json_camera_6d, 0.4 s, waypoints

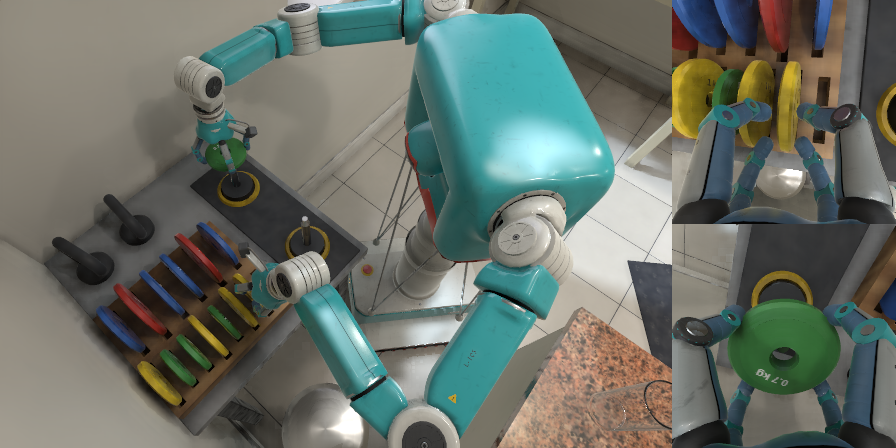R -257 -165 953, -1 49 87, -91 35 -21, 86, tips 0 -51 123, 51 0 123, 0 49 123, -49 0 123. L -162 136 838, -51 24 83, -4 -97 25, 35, tips 0 24 124, 24 0 123, 0 -24 123, -24 0 124. Base. Camera 1670, 2 -47 -88
{"right": {"position": [-0.257, -0.165, 0.953], "rotation": [0.404, 0.801, -0.442, -0.915, 0.348, -0.206], "gripper": 0.086, "thumb": [0.000, -0.051, 0.123], "index": [0.051, 0.000, 0.123], "middle": [0.000, 0.049, 0.123], "ring": [-0.049, 0.000, 0.123]}, "left": {"position": [-0.162, 0.136, 0.838], "rotation": [-0.861, -0.090, -0.501, -0.044, -0.967, 0.250], "gripper": 0.035, "thumb": [0.000, 0.024, 0.124], "index": [0.024, 0.000, 0.123], "middle": [0.000, -0.024, 0.123], "ring": [-0.024, 0.000, 0.124]}, "base": [0.000, 0.000, 0.000]}

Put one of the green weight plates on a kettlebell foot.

{"right": {"position": [-0.258, -0.155, 0.975], "rotation": [0.406, 0.799, -0.443, -0.914, 0.347, -0.212], "gripper": 0.071, "thumb": [0.000, -0.022, 0.118], "index": [0.010, 0.000, 0.112], "middle": [0.000, 0.008, 0.111], "ring": [-0.008, 0.000, 0.111]}, "left": {"position": [-0.174, 0.140, 0.862], "rotation": [-0.860, -0.091, -0.502, -0.044, -0.967, 0.250], "gripper": 0.035, "thumb": [0.000, 0.024, 0.124], "index": [0.025, 0.000, 0.123], "middle": [0.000, -0.024, 0.123], "ring": [-0.024, 0.000, 0.124]}, "base": [0.000, 0.000, 0.000]}
